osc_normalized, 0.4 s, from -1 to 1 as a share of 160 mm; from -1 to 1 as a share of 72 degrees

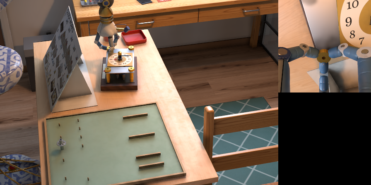R 611 156 84, 0 0 -100, -78 -63 0, 17, tips 0 -19 132, 16 7 132, -13 6 131. Base. Camera 427 -1663 1183, 14 79 -59, 98 -19 -2

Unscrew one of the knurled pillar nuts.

[-0.122, -0.018, 0.001, 0.000, -0.001, 0.072, 0.97, 0.000, 0.000, 0.000, 0.000, 0.000, 0.000, 0.000, 0.000, 0.000, 0.000, 0.000, 0.000]
